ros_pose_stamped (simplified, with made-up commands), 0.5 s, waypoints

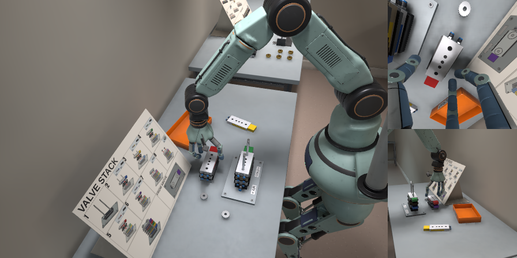R 448 155 91, -3 0 -100, 100 0 -3, 51, tips 0 -74 146, 12 6 147, -11 7 147. Base. Camera 208 827 887, 27 -68 -68, -95 -31 -6
pose: {position: {x: 0.4481, y: 0.1549, z: 0.0914}, orientation: {x: -0.707, y: -0.707, z: 0.009, w: 0.011}}
gripper: {position: 0.0515}
thumb: {thumb_x: 0.0000, thumb_y: -0.0745, thumb_z: 0.1464}
index: {index_x: 0.0118, index_y: 0.0064, index_z: 0.1465}
middle: {middle_x: -0.0115, middle_y: 0.0069, middle_z: 0.1466}
base: {forward: 0.0000, left: 0.0000, turn_left: 0.000}

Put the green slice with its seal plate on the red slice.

pose: {position: {x: 0.3722, y: 0.1589, z: 0.1620}, orientation: {x: -0.708, y: -0.706, z: 0.018, w: 0.013}}
gripper: {position: 0.0519}
thumb: {thumb_x: 0.0000, thumb_y: -0.0746, thumb_z: 0.1463}
index: {index_x: 0.0120, index_y: 0.0064, index_z: 0.1465}
middle: {middle_x: -0.0118, middle_y: 0.0070, middle_z: 0.1468}
base: {forward: -0.0001, left: 0.0000, turn_left: 0.000}
